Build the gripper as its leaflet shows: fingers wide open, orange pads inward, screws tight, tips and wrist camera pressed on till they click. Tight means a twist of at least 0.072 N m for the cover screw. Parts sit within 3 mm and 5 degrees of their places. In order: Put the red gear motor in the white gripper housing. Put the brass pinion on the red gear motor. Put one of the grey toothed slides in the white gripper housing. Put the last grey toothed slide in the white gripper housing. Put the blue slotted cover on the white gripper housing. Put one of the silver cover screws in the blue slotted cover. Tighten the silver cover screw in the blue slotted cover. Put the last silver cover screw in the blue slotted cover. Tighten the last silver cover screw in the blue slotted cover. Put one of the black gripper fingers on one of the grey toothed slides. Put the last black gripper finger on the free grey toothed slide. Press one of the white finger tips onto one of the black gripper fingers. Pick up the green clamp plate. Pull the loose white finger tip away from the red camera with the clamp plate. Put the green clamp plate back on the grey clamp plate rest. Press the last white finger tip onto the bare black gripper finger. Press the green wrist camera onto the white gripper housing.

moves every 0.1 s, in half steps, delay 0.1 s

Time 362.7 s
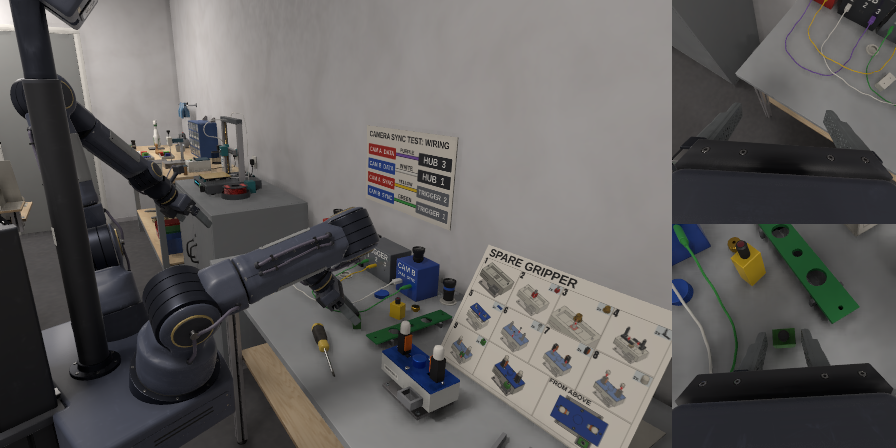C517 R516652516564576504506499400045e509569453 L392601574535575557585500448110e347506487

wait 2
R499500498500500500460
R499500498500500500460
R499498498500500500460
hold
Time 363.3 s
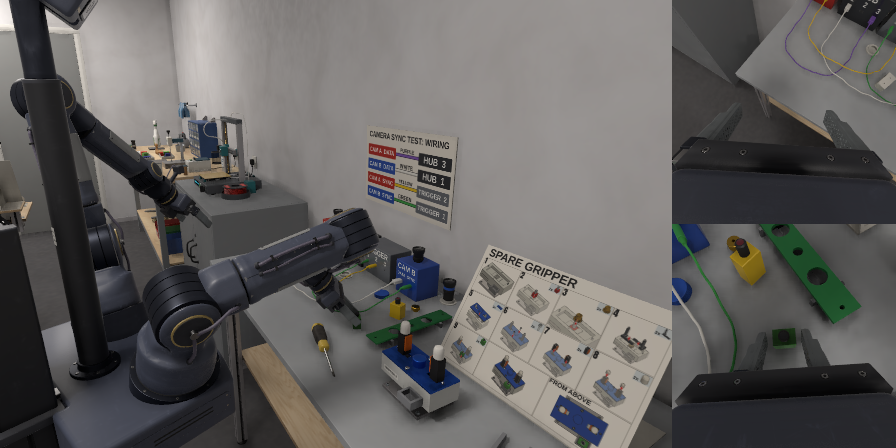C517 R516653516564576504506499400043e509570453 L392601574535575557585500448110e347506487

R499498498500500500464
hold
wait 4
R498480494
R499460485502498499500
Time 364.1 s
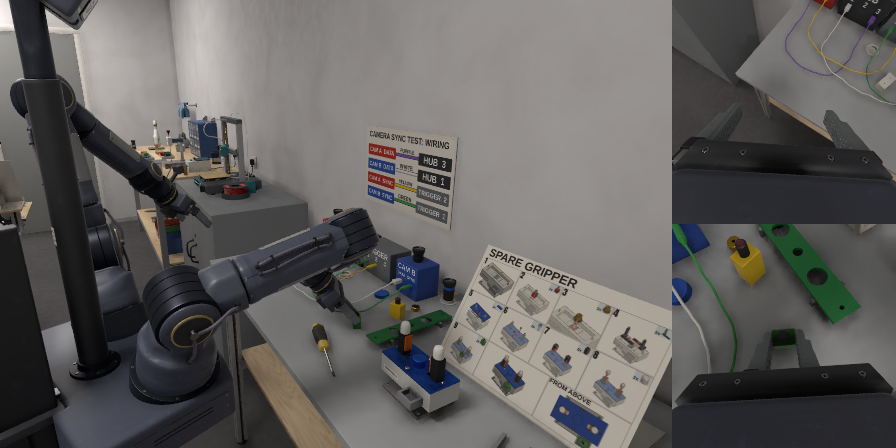C517 R516653516564576504506499400029e509570453 L392601574535575557585500448110e347506487

R504450458502494499500
R506454430500490500500e517454425 L499498496
R500462408498490501500e517454413
R493470400500490500500
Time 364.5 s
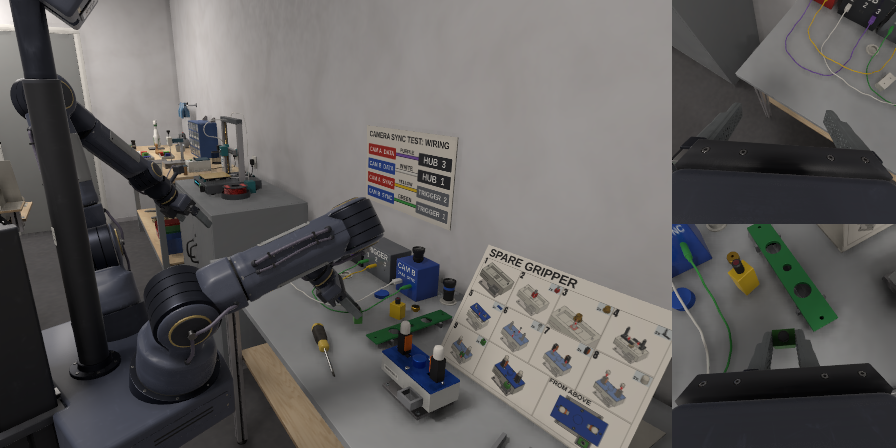C517 R517644508564576507511500401029e511561443 L392601574535575557585500447110e347506487

R487474396500490500500
R482476396500490500500
R480478396498490501500
R480478396498490501500e476450407
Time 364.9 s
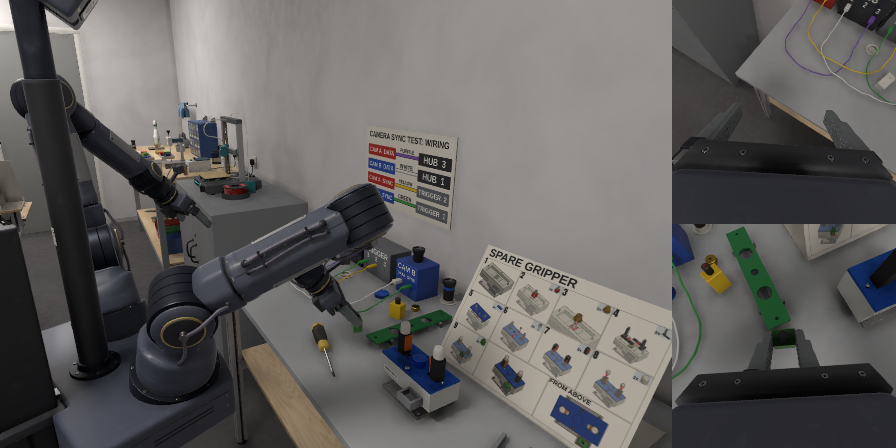C517 R515638487564576512519500402029e511550424 L392601574535575557585500448110e347506487

R484478393500490500500e464446398
R492478392500488500500e446438390
R504478396500488500500e421426391
R517478397500486500500e393418397
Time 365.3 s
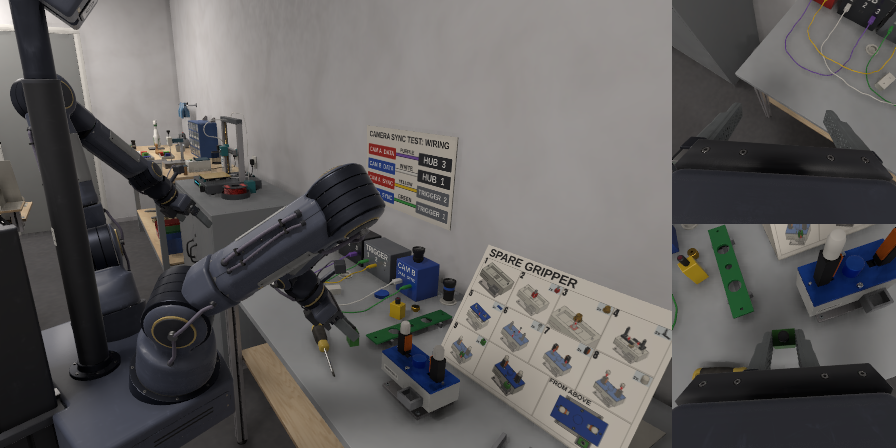C517 R512634465562576517526500404029e504538403 L392601574535575557585500447110e347506487

R539480409500484500500
R558482414500480500500
R566484420500480500500
R561488417500482500500
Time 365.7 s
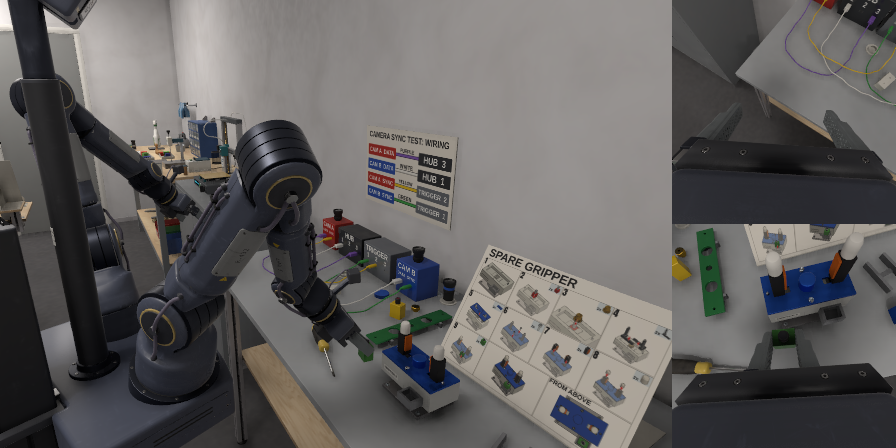C517 R520630446560576525538500407029e480522385 L392601574535575557585500448110e347506487

R542494418500484500500
R523500425500488500500
R509510445499492498500
R503516469
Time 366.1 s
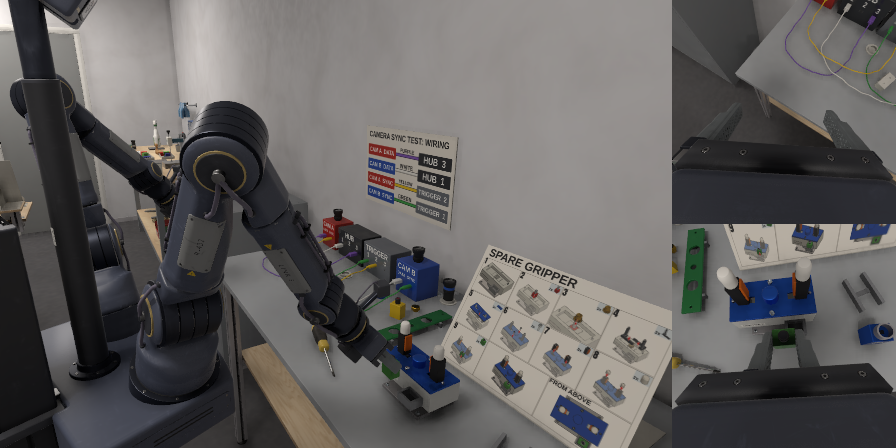C517 R530629430557576531548500412029e468518379 L392601574535575557585500448110e347506487

R500512489
hold
hold
hold
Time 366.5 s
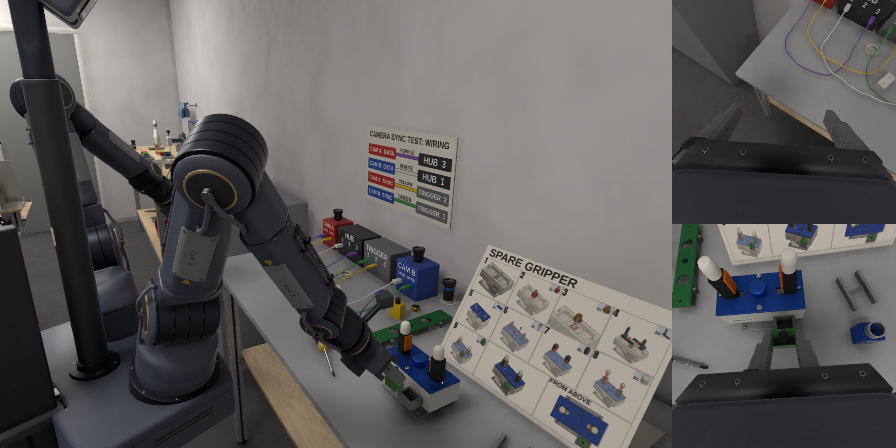C517 R530631426557576532550500413029e469521374 L392601574535575557585500448110e347506487

R510508505
R522518513501500502500
R533524520
R536524521
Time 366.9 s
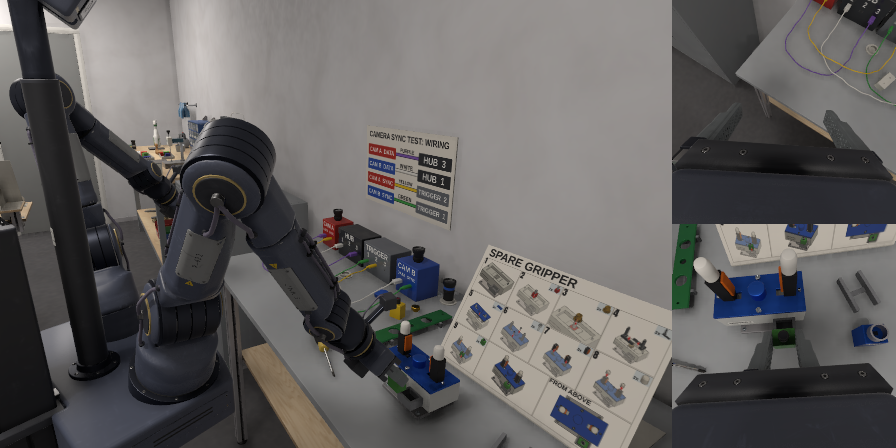C517 R533633427556576532550500413029e472523374 L392601574535575557585500448110e347506487

R527520515
R517512511
R508504504
R501500502498500501500
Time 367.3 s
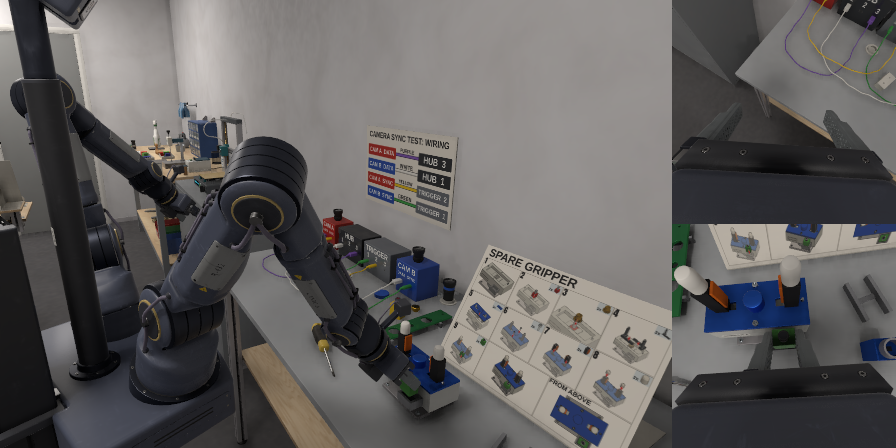C517 R539637431556576532550500413029e481528375 L392601574535575557585500447110e347506487

hold
hold
hold
R499500498
R499502498502500499500
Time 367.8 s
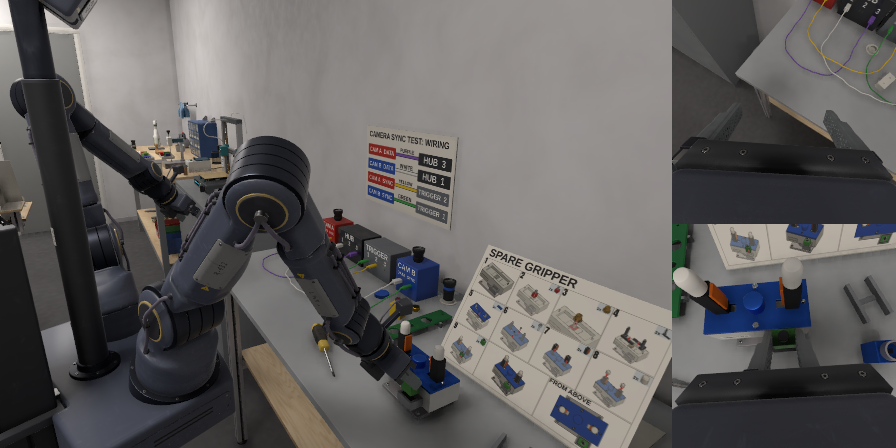C517 R539638431556577532550500413029e481528376 L392601574535575557585500448110e347506487

R497504499
R497506499
R498506501
R500508500499500498500
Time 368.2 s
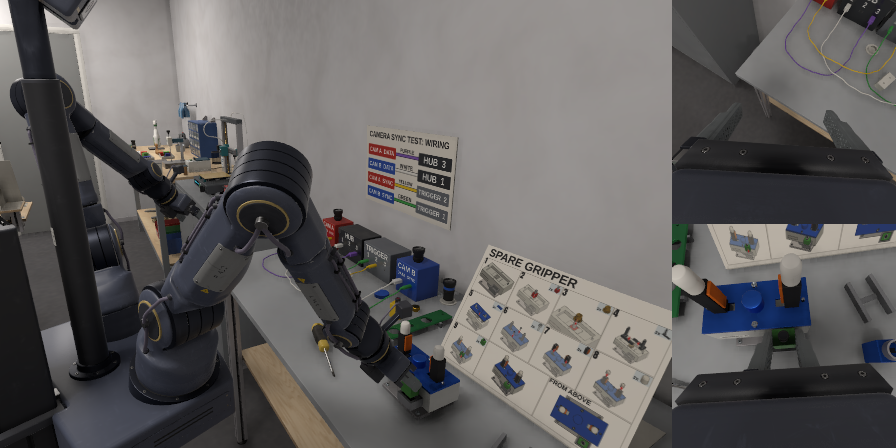C517 R539639431556576532550500413029e482529375 L392601574535575557585500448110e347506487

R497508499
R497510499
R497510499
R497510499
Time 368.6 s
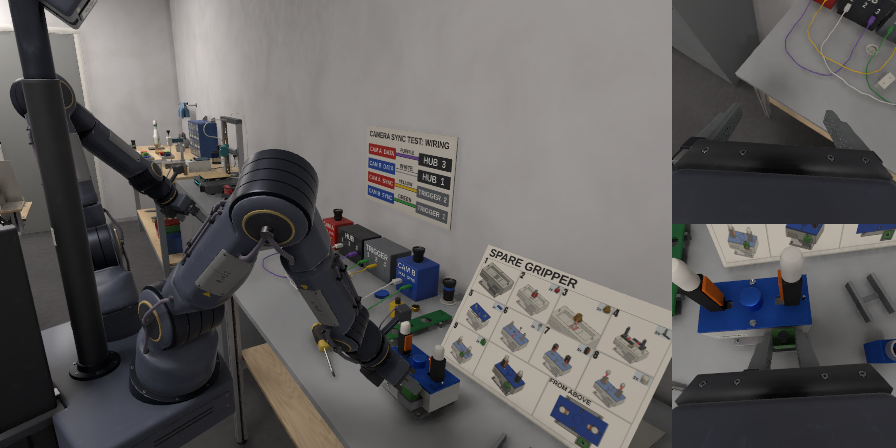C517 R539641431556576532550500413029e484532374 L392601574535575557585500448110e347506487

R497508499
R497508499
R497506499
hold
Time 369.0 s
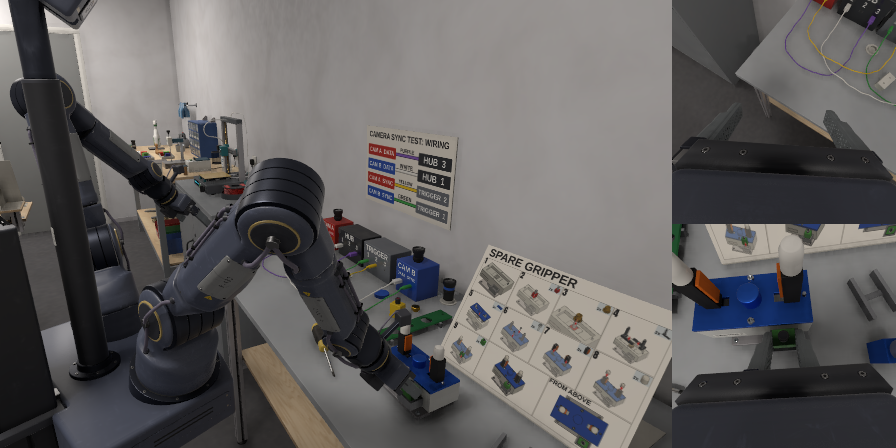C517 R539643431556576532550500413029e486534373 L392601574535575557585500448110e347506487

hold
hold
R497500499
R497498499
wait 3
R496500500
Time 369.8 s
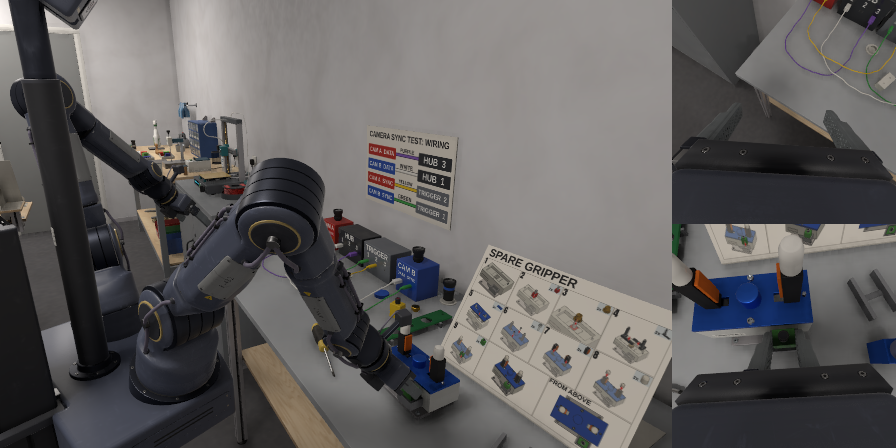C517 R539643431556576532550500413029e486533373 L392601574535575557585500448110e347506487

hold
hold
R497498499
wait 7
R497498499500500500515
R497498499500500500513
hold
hold
hold
hold
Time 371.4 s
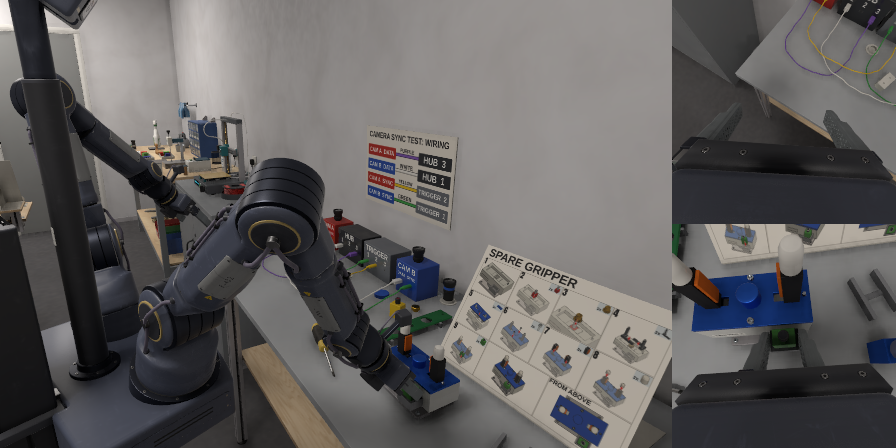C517 R539643431556576532550500413044e486533373 L392601574535575557585500448110e347506487

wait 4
R498500501
hold
hold
R498494501
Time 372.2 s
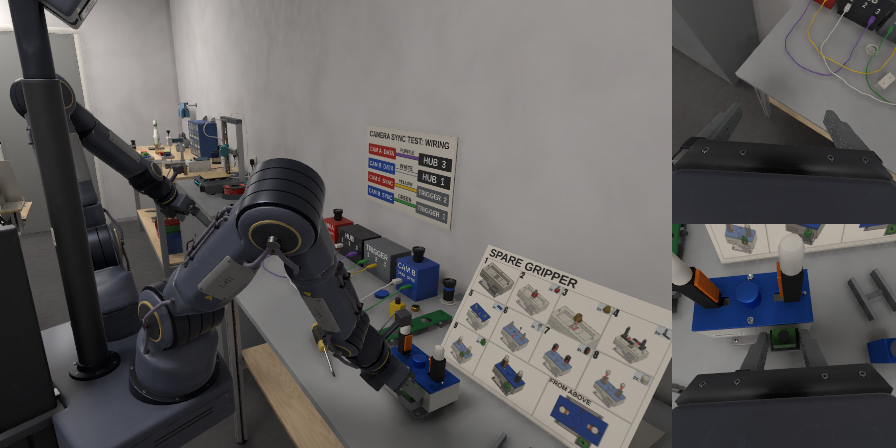C517 R539643431556576532550500413042e486534373 L392601574535575557585500448110e347506487

R496478501
R496464501
R496470500e475478503
Re489504483
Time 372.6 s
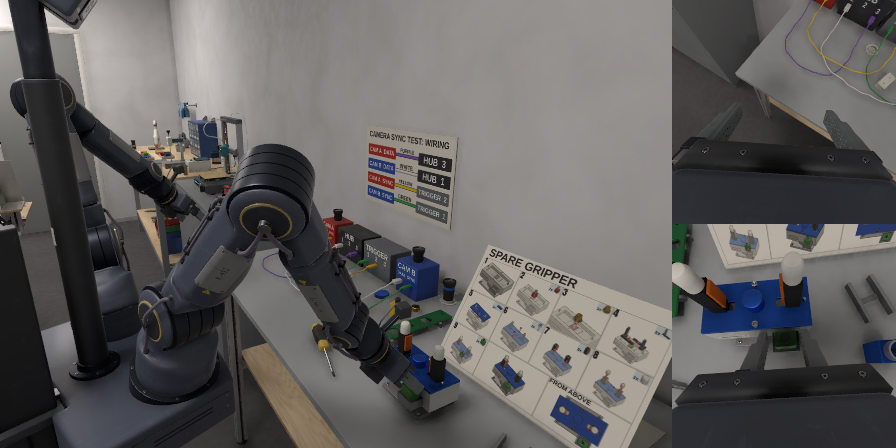C517 R539638431556576532550500413042e483530375 L392601574535575557585500448110e347506487

Re496518472
Re497522469
Re499524468
Re498526467
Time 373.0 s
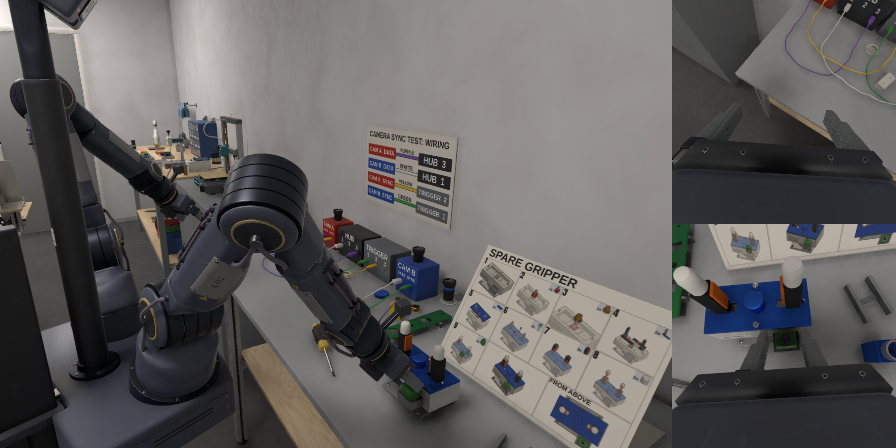C517 R539638431556576532550500413042e481532370 L392601574535575557585500448110e347506487

Re497530465
Re497534463
Re496536461
Re498542460
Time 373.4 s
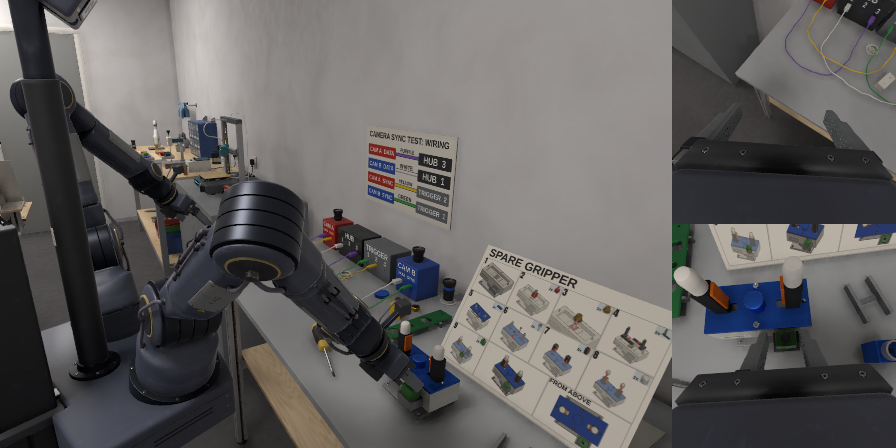C517 R539638431556576532550500413042e481538363 L392601574535575557585500448110e347506487

Re497548456
Re497554456
Re494562455
Re494570455
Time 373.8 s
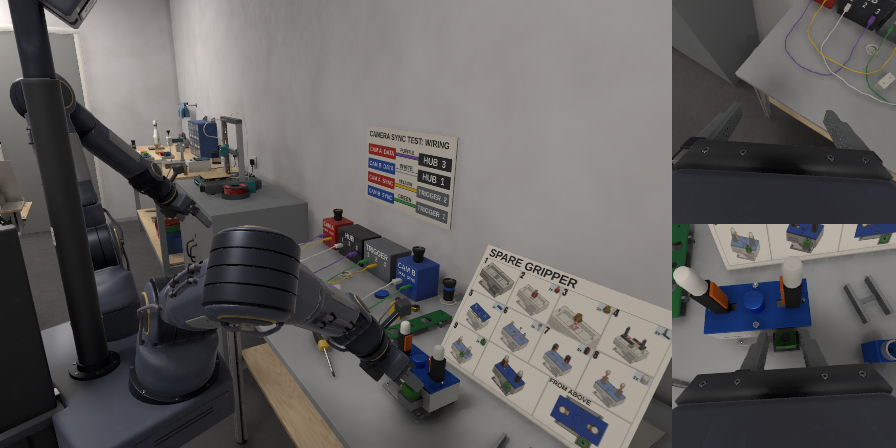C517 R539638431556576532550500413042e480547354 L392601574535575557585500448110e347506487

Re495576457
Re494582462
Re493588464
Re493592469
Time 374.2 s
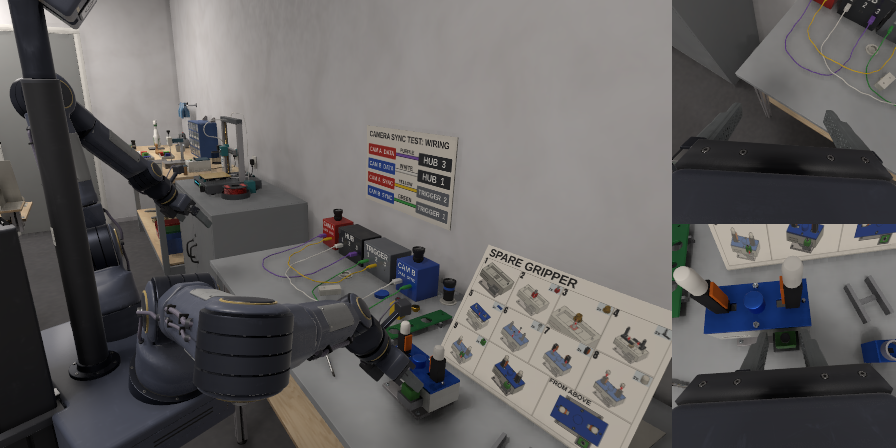C517 R539638431556576532550500413042e479562345 L392601574535575557585500448110e347506487

R497488503500500500538e497578482
R489458517500498500500e500518494
R481426535501494497500e506464511
R473410548501490497500e510438522
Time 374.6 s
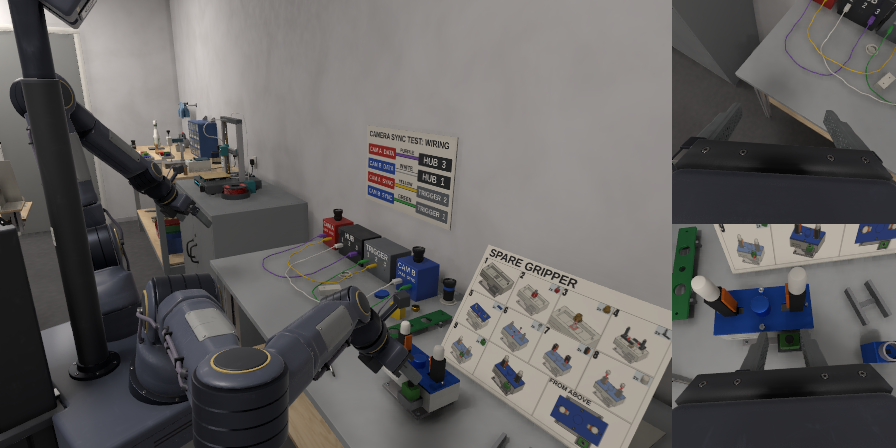C517 R538632433556576533551500414047e478576341 L392601574535575557585500448110e347506487

R468410557501490497500e514438527
R465412560501488497500e516442530
R467416559501488497500e516446532
R471424554502490499500e516454530
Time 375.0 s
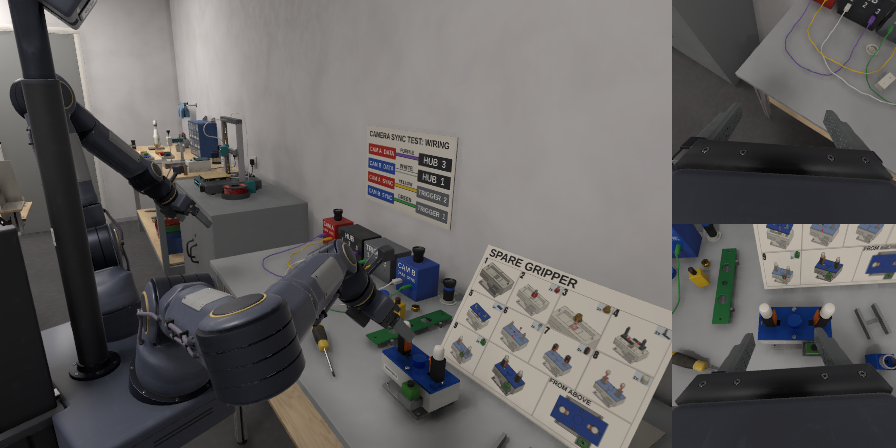C517 R531614445554575538558499418080e480563346 L392601574535575557585500448110e347506487

R474440546502492499500e514466527
R480458533501494497500e511478519
R488474519500496500500
R493486511500498500500
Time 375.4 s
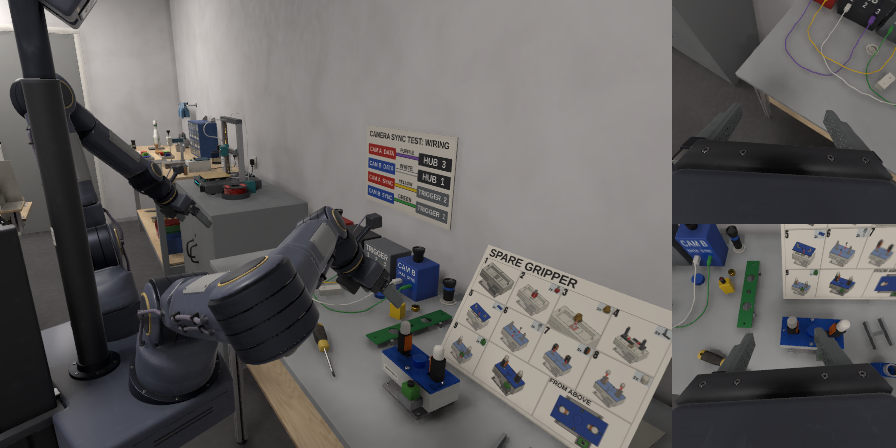C517 R526602453553574541562499421080e483555352 L392601574535575557585500448110e347506487

hold
hold
hold
hold
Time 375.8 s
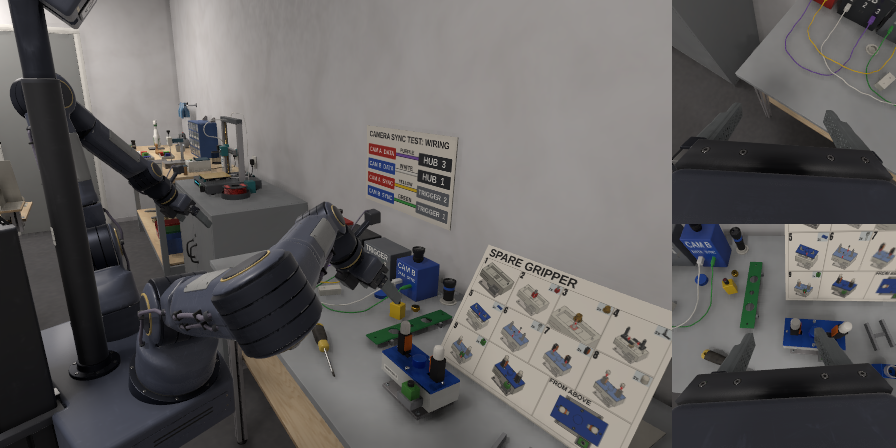C517 R526601454553574541562499422080e484554353 L392601574535575557585500448110e347505487

hold
hold
hold
hold
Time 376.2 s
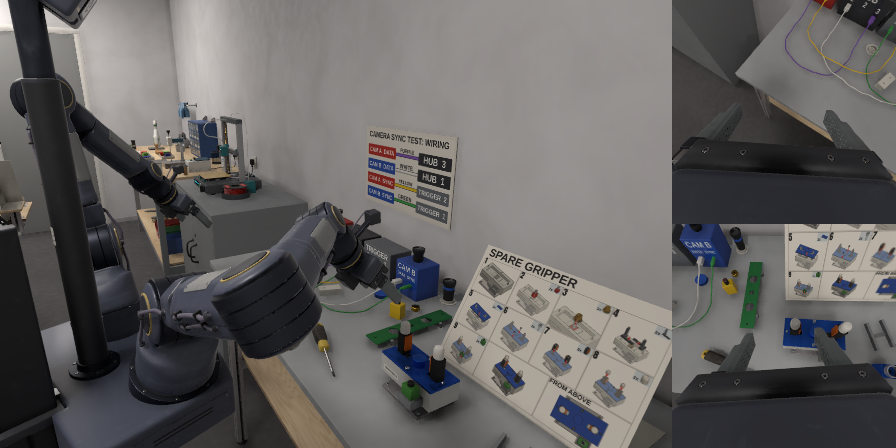C517 R526601454553574541562499422080e484554353 L392601574535575557585500448110e347505487

hold
hold
hold
hold
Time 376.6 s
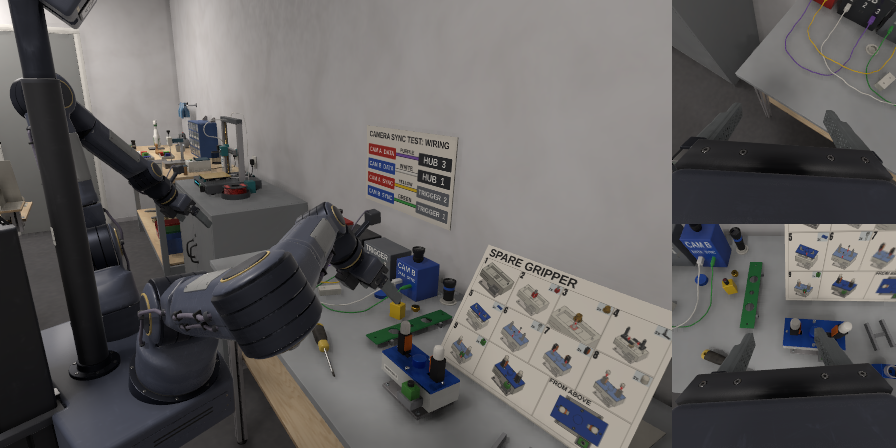C517 R526601454553574541562499422080e484554353 L392601574535575557585500448110e347505487

done
